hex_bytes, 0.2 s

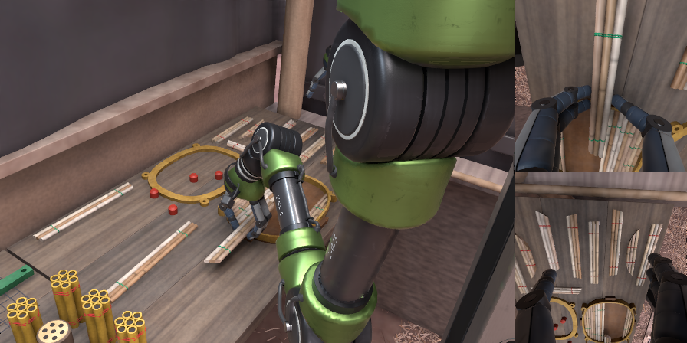R 250 513 1254, 0 100 0, 90 0 -43, 126, tips 0 -75 146, 12 74 147, -12 74 147. L 6 632 785, 4 100 -1, -86 4 51, 27, tips 0 23 145, 12 -21 146, -12 -21 147. Base. Camera 675, 3 53 85, 100 -5 0

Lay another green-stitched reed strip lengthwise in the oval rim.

80080080080080080000080080080080080080080080080070B76A80A82E80381CD0F800800800800800800800800800800800800
